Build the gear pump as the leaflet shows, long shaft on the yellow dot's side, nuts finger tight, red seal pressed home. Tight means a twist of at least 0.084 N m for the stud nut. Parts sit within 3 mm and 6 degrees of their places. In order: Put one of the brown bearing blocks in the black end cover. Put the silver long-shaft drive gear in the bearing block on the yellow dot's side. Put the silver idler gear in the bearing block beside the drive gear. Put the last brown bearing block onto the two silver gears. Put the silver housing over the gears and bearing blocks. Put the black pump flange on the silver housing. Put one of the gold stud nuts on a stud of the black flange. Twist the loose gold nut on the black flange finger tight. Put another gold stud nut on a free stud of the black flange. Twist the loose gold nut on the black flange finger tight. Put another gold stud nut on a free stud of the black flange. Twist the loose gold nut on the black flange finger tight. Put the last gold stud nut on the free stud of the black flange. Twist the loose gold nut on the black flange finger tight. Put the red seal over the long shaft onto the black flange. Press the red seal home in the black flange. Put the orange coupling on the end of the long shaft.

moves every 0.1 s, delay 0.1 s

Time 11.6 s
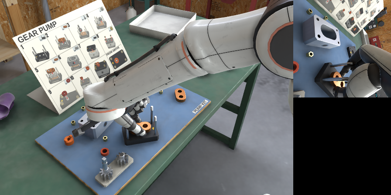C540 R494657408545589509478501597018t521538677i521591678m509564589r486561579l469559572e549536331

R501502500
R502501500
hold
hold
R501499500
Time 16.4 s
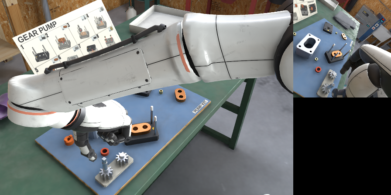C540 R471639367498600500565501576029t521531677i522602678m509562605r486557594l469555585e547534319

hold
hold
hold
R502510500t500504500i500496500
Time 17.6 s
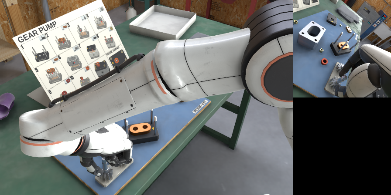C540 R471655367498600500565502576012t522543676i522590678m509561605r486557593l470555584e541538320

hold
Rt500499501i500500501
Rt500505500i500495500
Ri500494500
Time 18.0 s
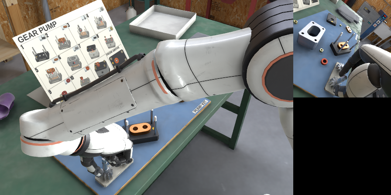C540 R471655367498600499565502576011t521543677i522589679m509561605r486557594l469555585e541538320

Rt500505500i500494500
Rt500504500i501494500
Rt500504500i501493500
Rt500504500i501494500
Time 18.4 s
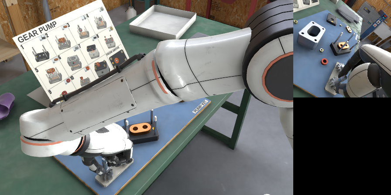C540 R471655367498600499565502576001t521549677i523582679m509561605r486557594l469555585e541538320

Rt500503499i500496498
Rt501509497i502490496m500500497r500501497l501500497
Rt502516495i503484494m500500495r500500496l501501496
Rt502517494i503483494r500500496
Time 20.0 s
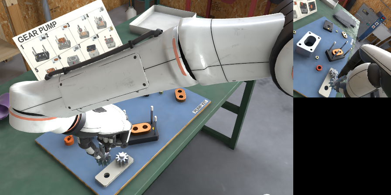C540 R472633368497600500565502576000t521550676i523580678m509563589r486560580l469560572e550533319

R523474532500511500500
R527486540500515500500
R528494542500517499500
R527499541500518499500
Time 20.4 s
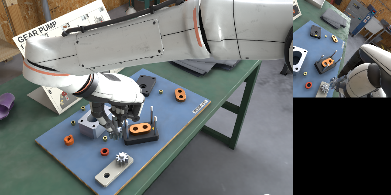C540 R482626383496600500579503561000t521550676i523580678m509563589r486560580l469560572e553533324

R527499541500519499500
R527500541500519499500
R527503539501518499500
R524512534501517500500
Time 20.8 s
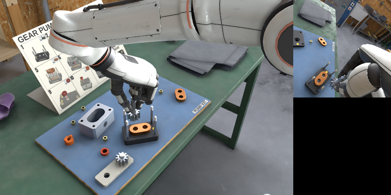C540 R493627401497600500593503537000t521550676i523580678m509563589r486560580l469560572e550535333

R520522527501515500500t503517495m500501500r500501499
R513529516501510499500
R506529506501505499500
R502523500
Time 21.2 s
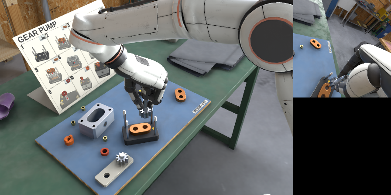C540 R499638409498600501598502521000t522551677i523580678m509564589r486561579l469560572e547540340

R501517499
R501509498500500501500
hold
hold
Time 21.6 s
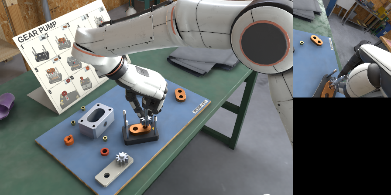C540 R499644408497600501598502521000t522551677i523580678m509564589r486561579l469560572e546540340

hold
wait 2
R499501499
R498504498501499499500
R499506498
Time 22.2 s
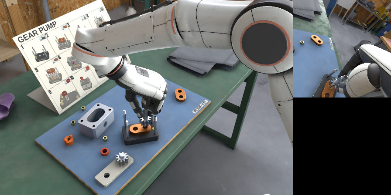C540 R498644408498600501598502521000t522551677i523580678m509564589r486561579l469560572e545541340

R500505499
R501505500
R501505499
R501505499
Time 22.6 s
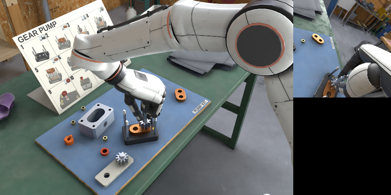C540 R498647408498600502598501522000t522551677i523580678m509564589r486561579l469560572e544542341

R500503500
R501501500
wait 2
R501501500t501513496i502487496
Rt501504499i501496499
Rt500499500i500501500
Rt500499500
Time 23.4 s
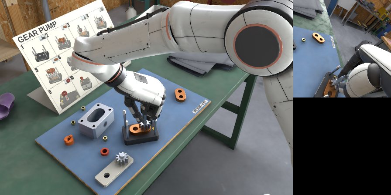C540 R498648408498600502598501522001t522550677i523581679m509564589r486561579l469560572e543542341

Rt500498500i499501500
Rt501498500i500502500
Rt500495500i499507500m500499502r500499502l500499502
Rt500490500i499513499m500501505
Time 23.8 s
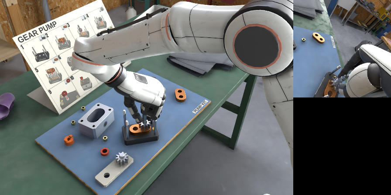C540 R498649408498600502598501522005t522547677i523583679m509564589r486561579l469560572e543542341

Rt500486500i499516499m500500507r500497509l501497507
Rt500487500i499513500m500496508r500498506l502496506
Rt500493500m499498509l501498507
Rm499499507r500500503l501499505
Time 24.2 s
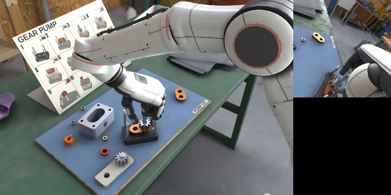C540 R498649408498600502598501522028t522532677i521601678m509561599r486558587l470555579e543542341

Rm500500503l500501504
Rm500500503r500500503l501500503
Rr500500503
Rr500500503
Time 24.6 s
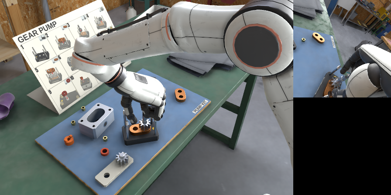C540 R498649408498600502598501522030t521531677i521602678m509561605r486558591l470555585e543542341

R500497500
R500489500r500499502
R500480500
R499471497m500501500
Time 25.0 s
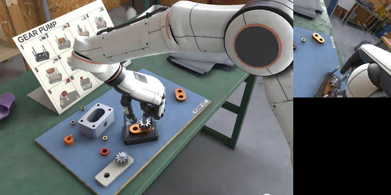C540 R498646408498600502598501522030t521531677i521602678m509561605r486557594l470555585e544541340

R497466493499502500500
R492475486498507499500
R488488481497513499500
R487499479496516499500
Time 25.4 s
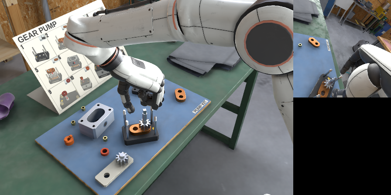C540 R494634403499600500599501512030t521531677i521602678m509562605r486557594l470555585e544541339

R489503480495517500500
R491506481495518501500
R491506483495518501500
R491506483495517501500
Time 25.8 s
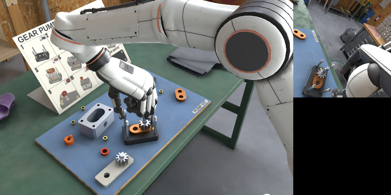C540 R490635395498600495599502489030t521531677i521602678m509562605r486557594l470555585e539545343

R492505484496517501500
R492506483496518502500
R492506483495518502500
R493508484495517502500
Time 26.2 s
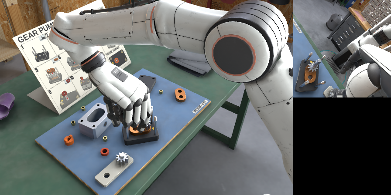C540 R485638388494599491593502463030t521531677i521602678m509562605r486557594l470555585e537548346

R493510484496517503500
R494514486496517503500
R496518488496516503500
R499522493497511503500
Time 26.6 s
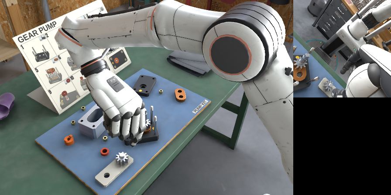C540 R481643381489599487581501441030t521531677i521602678m509562605r486557594l470555585e538549348

R502522497499506502500
R502514499
R501505500
hold
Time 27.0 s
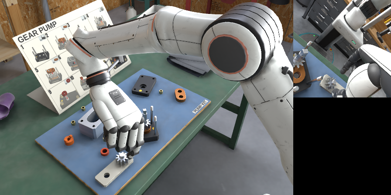C540 R481651380487598487576502435030t521531677i521602678m509562605r486557594l470555585e537550349

R502499500
R502500499
R501506500
R501513500
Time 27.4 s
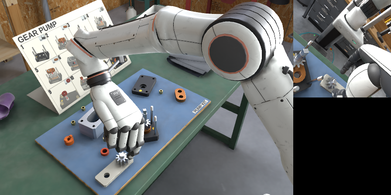C540 R481651380486598487576502435030t521531677i521602678m509562605r486557594l470555585e537550349

R501518500
R501517499
R501514499
R501509500
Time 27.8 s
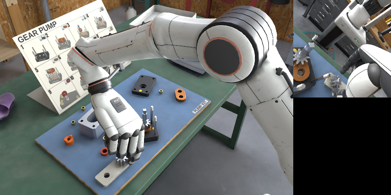C540 R481659380486598487576502435030t521531677i521602678m509562605r486557594l470555585e535552350

R501504500
hold
R501499500
hold
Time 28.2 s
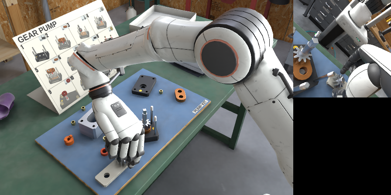C540 R481661380486598487576502435030t521531677i521602678m509562605r486557594l470555585e535553350

Rt500503500i500496500
Rt500505500i500494500
Rt500505500i500494500
Rt500505500i500494500
Rt500504500i500494500
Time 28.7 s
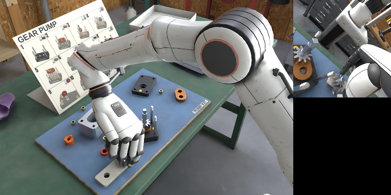C540 R481661380486598487576502435022t522536677i522597678m509562605r486557594l470555585e535552350

Rt500504500i500494500
Rt500504500i500494500
Rt500501500i500499499
Rt500506498i501492497m500500499r500501499l500500499
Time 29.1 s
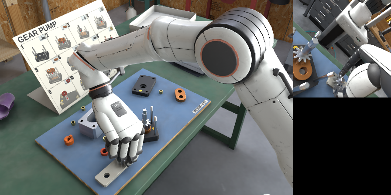C540 R481660380486598487576502435016t522539677i522592679m509562605r486557594l470555585e535552350

Rt501513497i502485496m500500495r500500496l500500496
Rt501518495i502481495r500500496l501500496
Rm500500495r500500496l501501496
Rt501518495m500500496r500500496l501501496
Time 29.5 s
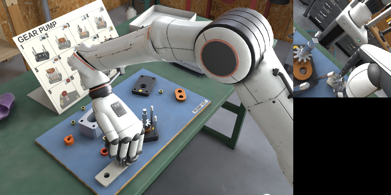C540 R481661380486598487576502435014t522540676i521590678m509562600r486557590l470556581e535553350

Rm500500496r500500496
Rm500500496r500501496l500501497
Rm500500496r500501496l500501497
Rm500500496r499501496l500501497
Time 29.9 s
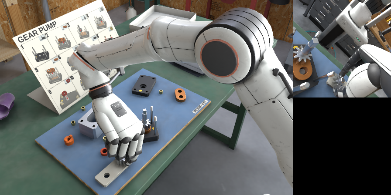C540 R481661380486598487576502435014t522541676i521590678m509563595r486557585l470557577e535553350

Rm500500496r499501496l500501497
R501498499m500501496
Rr500502498l500501498
hold
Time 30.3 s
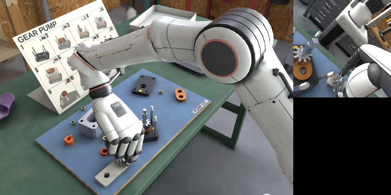C540 R481660380486598487576502435015t522541676i521590678m509564590r486559580l469559573e535552350

hold
R501492500r499502499l500501500
R501484500
R501473500
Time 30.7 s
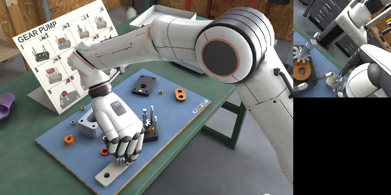C540 R481657380486598487576502435015t522541676i521590678m509564589r485561579l469560572e536551350

R501465499
R500457499
R500452501
R502452508499501500500
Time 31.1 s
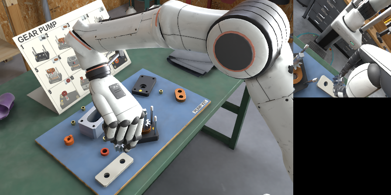C540 R481640380485598487576503435015t522541676i521590678m509564589r485561579l468560572e540547347

R506459516499503499500
R510473528500509499500
R514489536500514499500
R516502540499517499500
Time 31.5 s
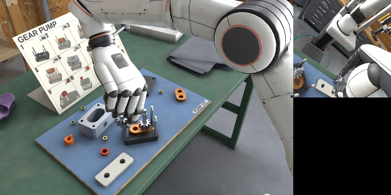C540 R485628394484598489565502424015t522541676i521590678m509564589r485561579l468560572e543547351

R516510539500518500500
R514519532500517500500
R511526524501515500500
R505530513501510501500
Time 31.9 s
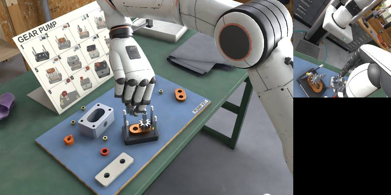C540 R490635406483598492547500412015t522541676i521590678m509564589r485561579l468560572e545552361

R501528503501505501500
R500523499501502501500
R501517499
R501508499
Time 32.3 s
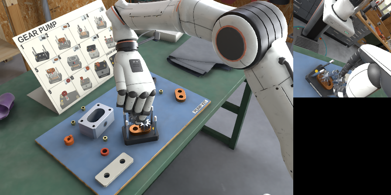C540 R490646407482598493542501409015t522541676i521590678m509564589r485561579l468560572e545554363

hold
hold
hold
R501502499501500499500t500517496i503482495
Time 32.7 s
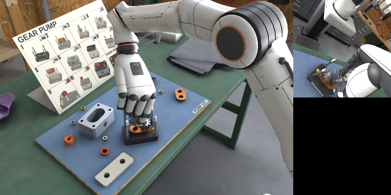C540 R490647407482598493542502409015t522541676i521590678m509564589r485561579l468560572e545554363

R500505499502499499500
R500507499
R500508499
R501510499
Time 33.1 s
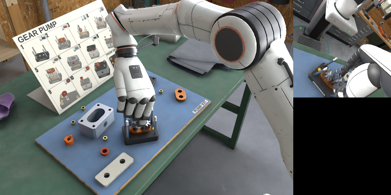C540 R490650407483598495543503410015t521541677i522590678m509564589r485561579l468560572e544555363

R501510499
R501508500
R500506500
hold
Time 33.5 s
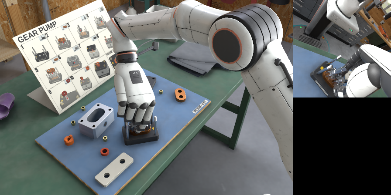C540 R490654407483598495543503410015t521541677i522590678m509564589r485561579l468560572e544556364

R500500499
hold
hold
R501499499
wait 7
Rt502512497i502488497
R501500500t500503499i500496499
Rt500499500i500501500
Rt500499500i500501500
Rt500498500i500502500
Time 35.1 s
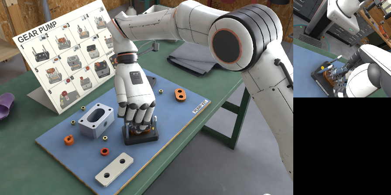C540 R490654407483598495543503410018t521538677i522593678m509564589r485561579l468560572e544556364

Rt500498500i500502500
Rt500494500i500506500m500500503r500499502l500499502
Rt501497500m500499507r500498506l500498503
Rm500499508r500499504l501497508
Rm499500509r500498508l501499504
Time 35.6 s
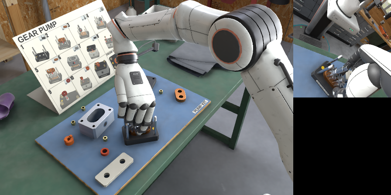C540 R490655407483598495543503410025t521534677i522598679m509563595r486559583l468558575e544556364

Rm499502505r500500505l502497505
Rm500500503r500501505l502498504
R500497500m500500503r500500503
R500488500r500500503l500500502
